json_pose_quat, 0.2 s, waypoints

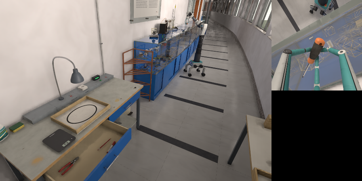R 225 -667 1322, 0 0 -100, 100 -3 0, 28, tips 0 -26 199, 16 8 198, -14 9 198. Base. Camera 2048 4100 1778, -6 -87 -49, -100 7 1
{"arm": {"position": [0.225, -0.667, 1.322], "rotation": [0.000, 0.716, 0.698, 0.000], "gripper": 0.028, "thumb": [0.000, -0.026, 0.199], "index": [0.016, 0.008, 0.198], "middle": [-0.014, 0.009, 0.198]}, "base": [0.000, 0.000, 0.000]}

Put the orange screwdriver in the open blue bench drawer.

{"arm": {"position": [0.250, -0.606, 1.326], "rotation": [0.000, 0.684, 0.730, 0.000], "gripper": 0.012, "thumb": [-0.001, -0.004, 0.193], "index": [0.013, -0.004, 0.195], "middle": [-0.004, -0.010, 0.191]}, "base": [0.000, 0.000, 0.001]}
